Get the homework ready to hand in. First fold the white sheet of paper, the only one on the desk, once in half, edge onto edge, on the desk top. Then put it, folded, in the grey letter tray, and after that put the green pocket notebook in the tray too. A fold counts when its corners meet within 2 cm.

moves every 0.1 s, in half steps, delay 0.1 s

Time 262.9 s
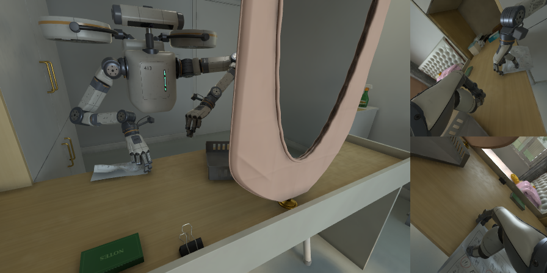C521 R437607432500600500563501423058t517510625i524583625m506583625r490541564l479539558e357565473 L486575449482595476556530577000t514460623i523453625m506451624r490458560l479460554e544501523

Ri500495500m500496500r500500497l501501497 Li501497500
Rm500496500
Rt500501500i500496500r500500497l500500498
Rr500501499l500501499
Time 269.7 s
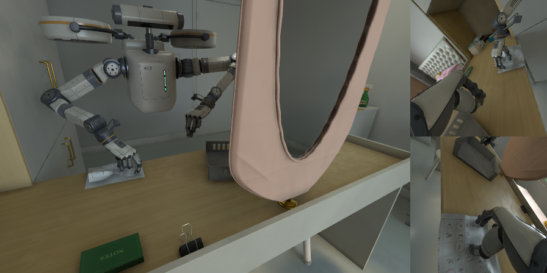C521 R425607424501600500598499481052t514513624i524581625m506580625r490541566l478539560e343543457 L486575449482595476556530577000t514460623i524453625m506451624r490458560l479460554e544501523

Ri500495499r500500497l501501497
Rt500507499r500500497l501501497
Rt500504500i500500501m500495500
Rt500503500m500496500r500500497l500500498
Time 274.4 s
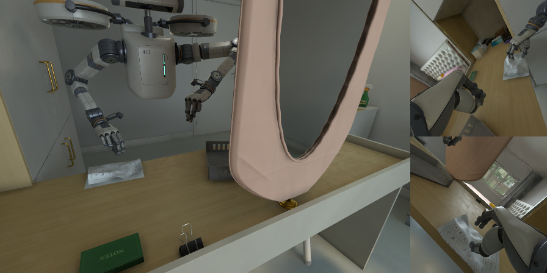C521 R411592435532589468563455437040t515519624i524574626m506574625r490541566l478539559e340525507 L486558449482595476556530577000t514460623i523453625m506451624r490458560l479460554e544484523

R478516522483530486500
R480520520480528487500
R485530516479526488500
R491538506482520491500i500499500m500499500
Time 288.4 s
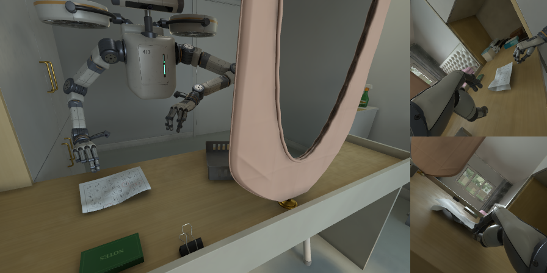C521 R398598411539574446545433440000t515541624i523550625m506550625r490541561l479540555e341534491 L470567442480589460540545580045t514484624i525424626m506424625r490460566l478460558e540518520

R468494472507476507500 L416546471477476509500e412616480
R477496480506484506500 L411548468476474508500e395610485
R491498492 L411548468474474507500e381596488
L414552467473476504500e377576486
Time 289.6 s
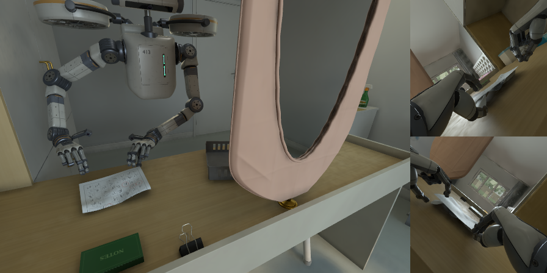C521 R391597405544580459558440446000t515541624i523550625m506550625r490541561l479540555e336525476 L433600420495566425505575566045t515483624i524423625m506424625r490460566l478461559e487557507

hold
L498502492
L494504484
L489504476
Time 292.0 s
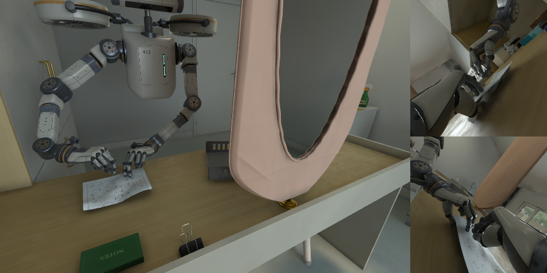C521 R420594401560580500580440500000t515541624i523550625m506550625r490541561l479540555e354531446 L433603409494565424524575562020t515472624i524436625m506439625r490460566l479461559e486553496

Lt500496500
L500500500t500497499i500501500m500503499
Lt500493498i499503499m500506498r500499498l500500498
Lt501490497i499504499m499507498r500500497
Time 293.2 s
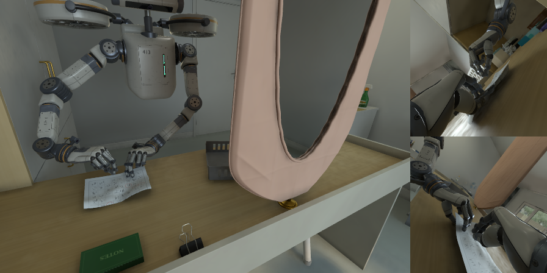C521 R420594401561580500580439500000t515541624i523550625m506550625r490541561l479540555e354531447 L433603410494565424527574561003t516462623i523442625m506446624r490460559l479459554e487553497

R511524505 Li500500499m500501500r500499502l500501502
R511526505 Lr500500503l500501503
R508524503 Lr500500503
R503522502 Li500500501l501500502
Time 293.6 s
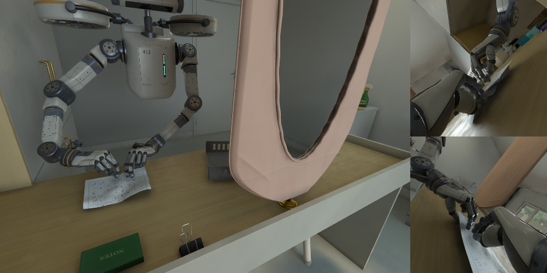C521 R422599402561579500579439500000t515541624i523550625m506550625r490541561l479540555e357534447 L433604410494565424527574561005t515464624i523442624m506447625r490459561l478460555e487553497

R500522500 Lm500499500r500500502
R500522500t501507498i499495499m500496499
R500524500t501511496i499493498m499494498r500500498l500500499 Ll500500501
R502520501m499494497r500500497l500500498 L502500501
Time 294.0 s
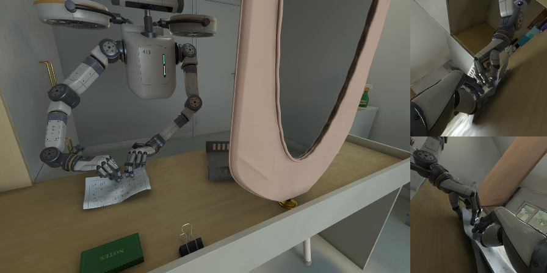C521 R422604403561579500579439500000t515542624i524551626m506550625r490541561l479540555e362537446 L433604410494565424527574561005t515464624i523442625m507446625r490459564l479460557e487553497

R502512501t501510496i498493497 L506500502t500501501i500499500m500498501r500500501l500500501
Rm500494497r500501498l500501498 L513498506t500502501i500498500m500495501r500500502l500500501
Rl500501498 L519498508t500502500m500494500l500500501
Rr499501498 L521498509t500502500
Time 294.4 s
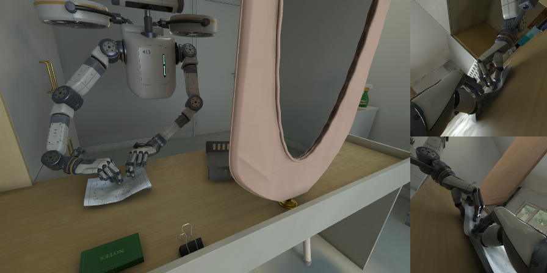C521 R422606403561579500579439500000t515543624i524549625m506549625r490542558l478541553e364539446 L435603411494565424527574561008t515465625i523441625m507444626r490459565l479460558e488553497

Rr499501498l500501499 L522498510
L522500510
L521500509
L519500508
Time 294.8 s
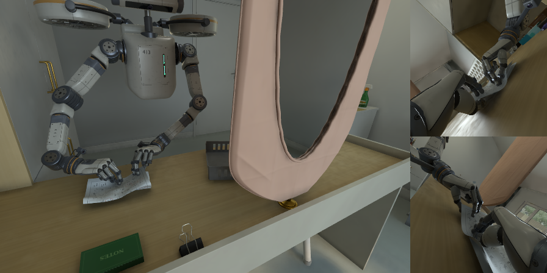C521 R422606403561580500580439500000t515543624i524549625m506549625r490543556l478542551e364539446 L439603413494565424526574562013t515467625i523440625m507439625r490459566l478460559e493553499

hold
hold
hold
hold
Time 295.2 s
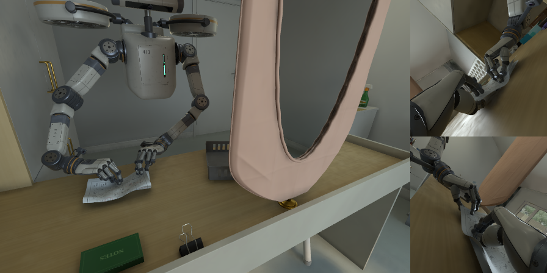C521 R422606403561580500580439500000t515543624i524549625m506549625r490543556l478542551e364539446 L442603414494565424527574561013t515467625i523440625m507439625r490459566l478460559e496552500

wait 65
R500494500
R502486501
R500480500
R502476501
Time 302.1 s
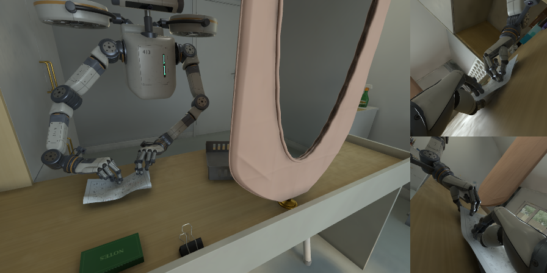C521 R422605403561580500580439500000t515543624i524549625m506549625r490543556l478542551e362538446 L442603414494565424527574561013t515467625i523440625m507439625r490459566l478460559e495552500

R508474503
R516478508
R526486512
R532496514
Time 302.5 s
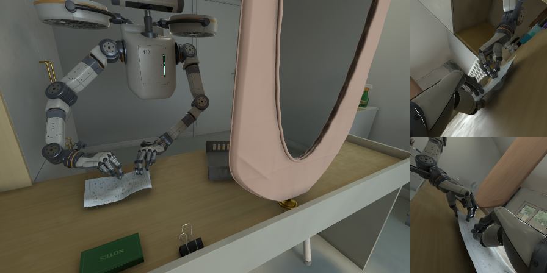C521 R424600403560580500580440500000t515543624i524549625m506549625r490543556l478542551e357535447 L442603414494565424527574561013t515467625i523440625m507439625r490459566l478460559e495552500

R526508512i498496498m499496497
R516516508t500503499i499499499m500499499
R507522504i499499500m500500499r500500502l501499501
R504524501r500499503l501499502
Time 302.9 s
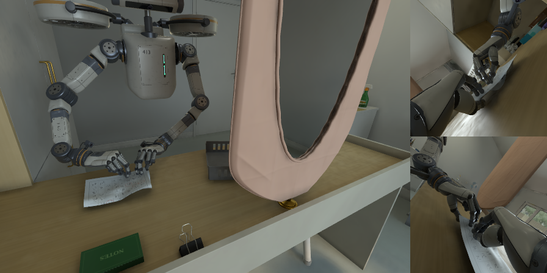C521 R430601406560580500580440500000t515543624i524550625m506550625r490543556l478542551e358536448 L442603414494565424527574561013t515467625i523440625m507439625r490459566l478460559e495552500

R504524501t501505498i499495498m499497499r500499504l501499503
R504520501t501509497i498492497m499494498r500499502l501499501
R502514501t501511496m500493497r500500499l500500499 L500496500
Rr500501497 L498494499
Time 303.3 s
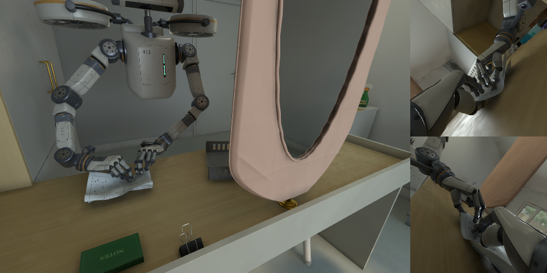C521 R430606406561580500580439500000t515543624i524550625m506550625r490542560l479541554e362539448 L442603414494565424527574561013t515467625i523440625m507439625r490459566l478460559e495552500

Rt501509497l500501498 L497492498
Rr500501498 L497490498t500499499
L495490497
L493490496
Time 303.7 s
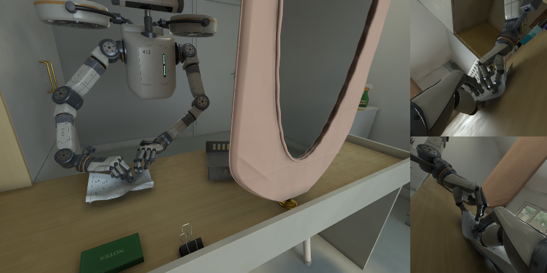C521 R430606406561579500579439500000t516544623i524550626m507549625r490543557l478541552e363539448 L441601413494565424526574562013t515468625i523440625m507439625r490459566l478460559e496552500

hold
R500504500 L498498499
Lt501498500
hold
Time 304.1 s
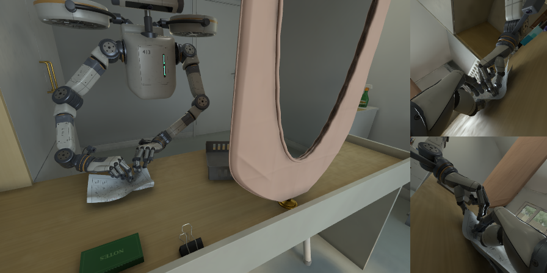C521 R430606406561579500579439500000t516544623i524550626m507549625r490543556l478542551e363539447 L440600413494565424527574561013t515468624i523440625m507439625r490459566l478460559e496552500

hold
Lt500498500
L502500501t500502500i500495500m500496500
L504500505t500503500
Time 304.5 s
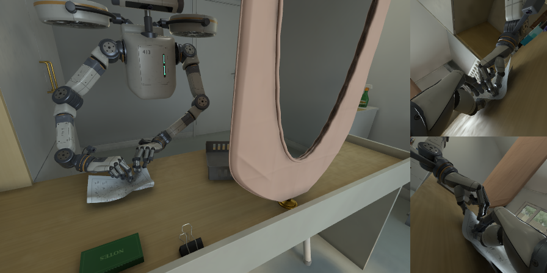C521 R430606406561579500579439500000t516544623i524550626m507549625r490543556l478542551e363539447 L440600413494565424527574561013t515467624i523440625m507439625r490459566l478460559e496552500

L509500508501498503500t501504500
L514502514501496503500
L517500521501494506500t500506499i500495500m500495500
R500496500 L516492534502490511500t500514499i500489500m500488500
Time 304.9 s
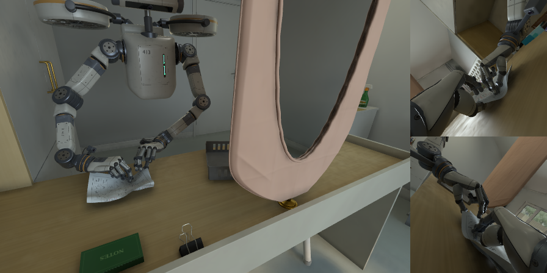C521 R431606406561579500579439500000t516544624i524550626m507549625r490543556l478542551e363539447 L442600415494565424525574562022t516472625i523435626m507435625r490459566l478460559e497552502

R497488501 L511484548504488515500t500511500
R496480499 L507482555503486517500t500506500
R497474498 L506482552502484516500
R494468498 L503488531501490510500
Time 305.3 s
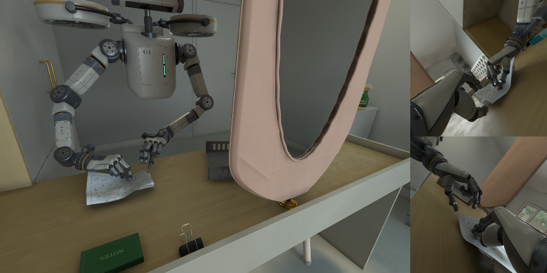C521 R430604406560580500580440500000t516543624i524550626m507549625r490543556l478542551e361538448 L445597425494566425511575565044t515483624i523425626m507424625r490459566l478460559e501554511

R488464499
R481462499500504500500 L500500500
R473460501500508500500
R465468506500520500500
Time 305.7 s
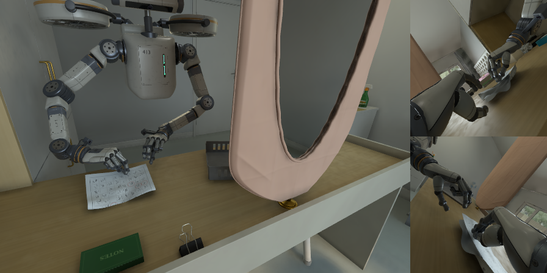C521 R428596406560580499580440499000t516543624i524550626m507549625r490543556l478542551e354533448 L445596429494566425505575566044t515483624i523424626m507424625r490459566l478460559e502555514

R462482511500530500500
R461492512499534497500
R463498512499534497500t499501500i499499500m499500500r500500501l501500501
R465500513500536500500t500500499r500499503l501499503
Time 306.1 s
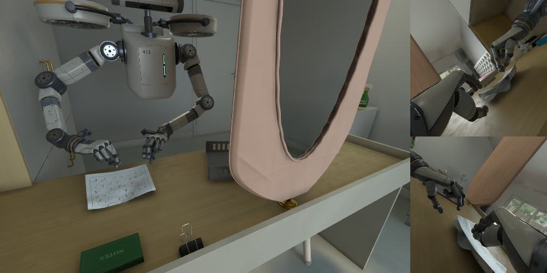C521 R419591407559579487578439484000t516543624i524550626m507549625r490543556l478542551e343526456 L445596429494566425505575566044t515483624i523424626m507424625r490459566l478460559e502555514

R465500513500536500500m499500500r500498505l501498504
R467504514500534500500t500502499l500499504
R470508513499534497500t500503499m500499499l500500502
R473510516496536495500m500499499
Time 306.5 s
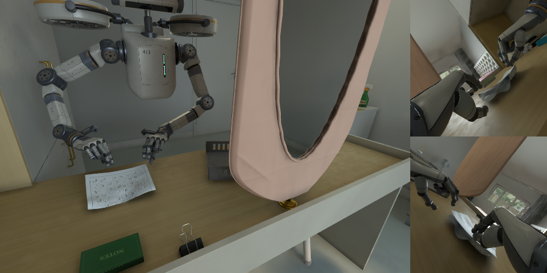C521 R412591410554579472571439464000t515542624i524550626m506550625r490541561l479540555e337524467 L445596429494566425505575566044t515483624i523424626m507424625r490459566l478460559e502555514

R476514518494534494500l500500499
R481518518493534493500r500500499
R485520519491534492500
R487522520489532491500
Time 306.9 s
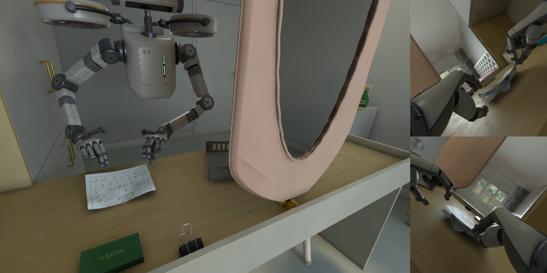C521 R406594413548576455556435449000t515542624i524551626m506550625r490541561l478540555e339531486 L445596429494566425505575566044t515483624i523424626m507424625r490459566l478460559e502555514

R488522518491530492500l501500500
R495514511494518494500
hold
hold
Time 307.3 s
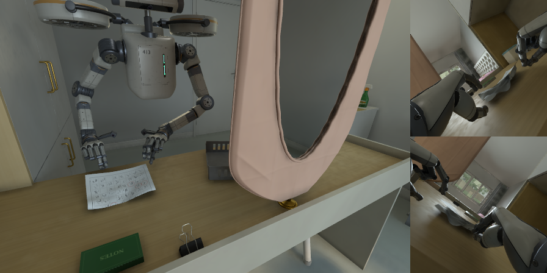C521 R403598416542570442541428443000t515542624i524551626m506550625r490541561l479540555e348539500 L445596429494566425505575566044t515483624i523424626m507424625r490459566l478460559e502555514

hold
hold
hold
R503476492505502503500t500498501i500503501m500504502 L511480505506506499500
R509448482511504509500t500477504i503522504m501525505r500500502l500500502 L525456509510510499500
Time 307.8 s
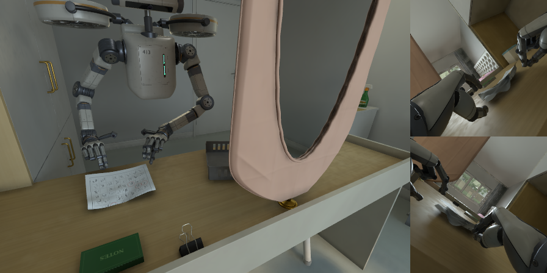C521 R403598415542570442541429443000t515542624i524551626m506550625r490541561l479540555e348539500 L445595429494567426506575566044t515483624i523424626m507424625r490459566l478460559e502555514

R517424471516506513500t500455502i504544502m501543504r500500505l500500503 L538434511516516498500
R523412458520508513500t500451498i500547497m500548498 L545418508519520496500
R535418444519508515500r500499503l500500502 L546412499518522498500e590428490
R545430432516506515500i497515496m499516496r500500501 L547410488516522498500e583418476
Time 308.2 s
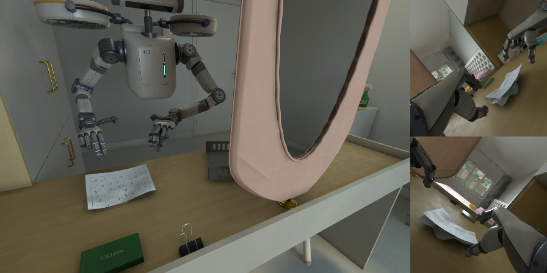C521 R406583409533579448543439434073t515503627i527590628m507591629r490541565l479540558e346536502 L453583431488574434514567573044t515483624i523424626m507424625r490459566l478460559e517547518

R550444421515506517500r500500501 L546412478514520497500e572410471
R552454417513508516500l500499501 L545414472512518496500e561404469
R555456417513508516500 L546416470511518495500e553396470
R554460418513506516500i500501500 L543418471511518498500e544392477
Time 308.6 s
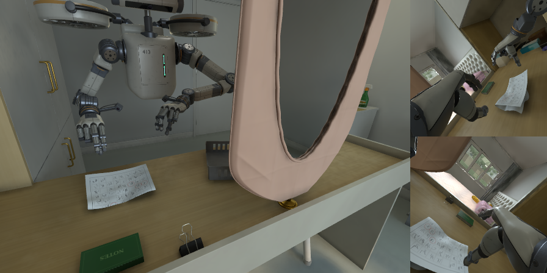C521 R418569391519588457546454424096t515488623i524605624m506607625r490540566l478539559e355547486 L463561427480582446529558576044t515483624i523424626m507423625r490459566l478460559e534527512

R551460419512506515500l501500500 L543418471511516498500e535384480
R548462424510506514500 L540424472509516497500e521390483
R544464431509504511500 L537428474508514496500
R539468437508504510500 L534436477507512497500
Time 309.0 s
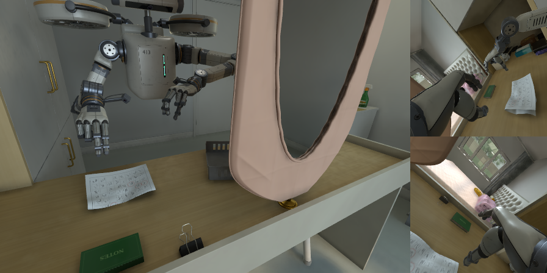C521 R429561374507594465547466418096t515488623i524606624m506607625r490540566l479539559e370550459 L472544421476586455541551576044t515483624i523424626m507423625r490459566l478460559e541503507

R540470440508504510500 L532438478507512497500
R540470440507502512500 L530440477507512497500
R540470440508502510500 L530438477508512496500
R537470441508504510500 L532440478506510494500
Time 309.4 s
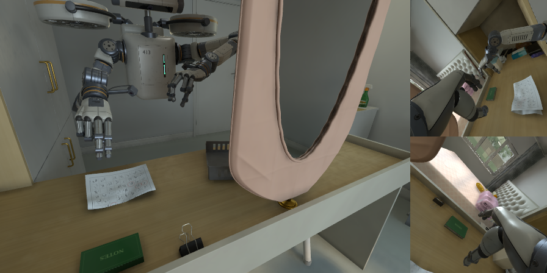C521 R437554361499596472547476415096t515488623i524606624m506607625r490540566l479539559e383544442 L479531417474589462549546574044t515483624i523424626m507423625r490459566l478460559e540478504

R541466434507504512500 L522460486502506497500
R549464427508504513500
R544466433509504511500 L503500499
R531474449506502509500
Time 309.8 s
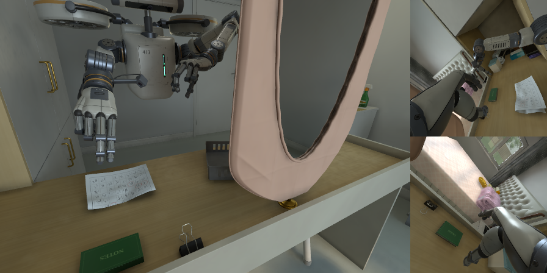C521 R447547347489597480546487412096t515488623i524606624m506607625r490540566l479539559e400530428 L483524414474590464553544573044t515483624i523424626m507423625r490459566l478460559e532460502

R525480459503502507500
R525480459504502505500
R522484467502502504500
R511494483501500503500
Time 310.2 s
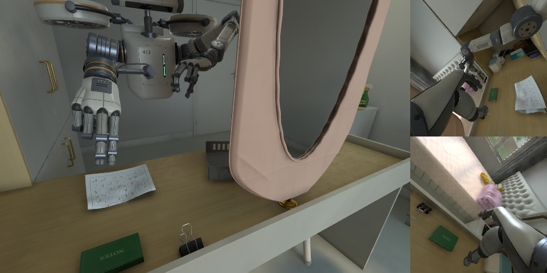C521 R452542338484598485545494411096t515488623i524606624m506607625r490540566l479539559e413512422 L483524415474590464553544573044t515483624i523424626m507423625r490459566l478460559e532460502

hold
hold
hold
R500500500
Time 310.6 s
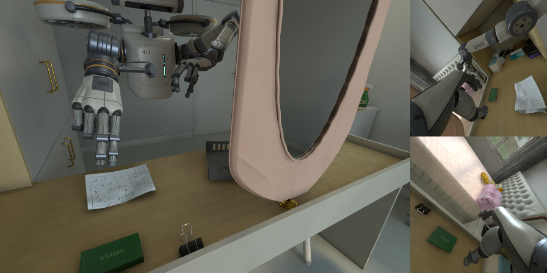C521 R453542337483597485546495411096t515488623i524606624m506607625r490540566l479539559e416507422 L483524415474590464553544573044t515483624i523424626m507423625r490459566l478460559e532460502

R500500500
R500504500 L500504500
R500514500e498514499 L500514500e500514500
R500524500e498526499 L500524500e500526500
R500532500e500534500 L500532500e500534500
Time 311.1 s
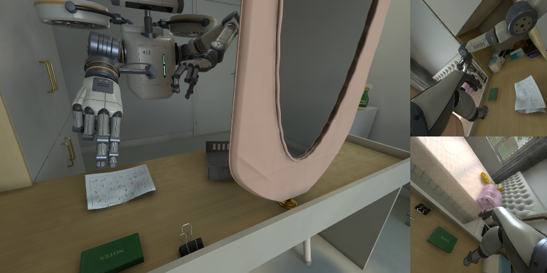C521 R453543337483597485546494411096t515488623i524606624m506607625r490540566l479539559e416509422 L483526415474590464553544573044t515483624i523424626m507423625r490459566l478460559e532462502

R501540498e500540500 L500540500e501542498
R501550498e500546500 L500550500e504550498
R500554500e499550502 L500556500e504554498
R500552500e499550502 L500552500e504550498
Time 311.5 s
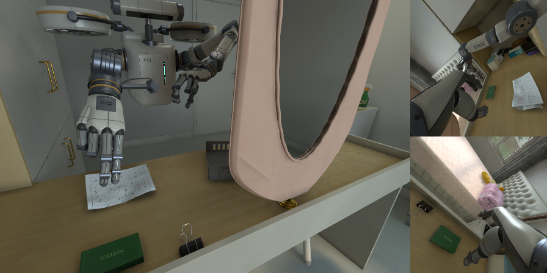C521 R453552336483597485546494411096t515488623i524606624m506607625r490540566l479539559e416517422 L483535415474590464553544573044t515483624i523424626m507423625r490459566l478460559e532471502

R500546500e500546500 L500544500e500546500
R500540500e500544500 L500540500e500542500
R500544500e500546500 L500544500e500544500
R500546500e500546500 L500546500e501544498
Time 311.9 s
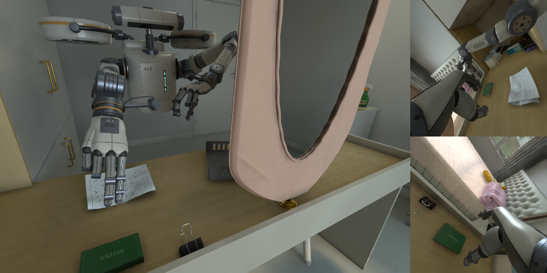C521 R453563336483597485546494411096t515488623i524606624m506607625r490540566l479539559e416527422 L483545415474590464553544573044t515483624i523424626m507423625r490459566l478460559e532482502

R500542500e500542500 L500542500e500540500
R500538500e500542500 L500540500e500540500
R500540500e500542500 L500540500e500540500
R500544500e500544500 L500544500e501544498
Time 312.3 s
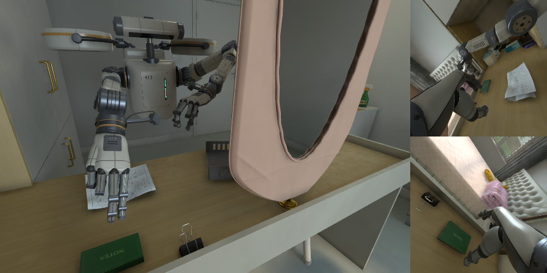C521 R453571336483597485546494411096t515488623i524606624m506607625r490540566l479539559e416537422 L483554415474590464553544573044t515483624i523424626m507423625r490459566l478460559e532491502

R500544500e500544500 L500544500e500544500
R500542500e498544499 L500542500e500542500
R500542500e498544499 L500542500e500542500
R500544500e500544500 L500542500e500542500
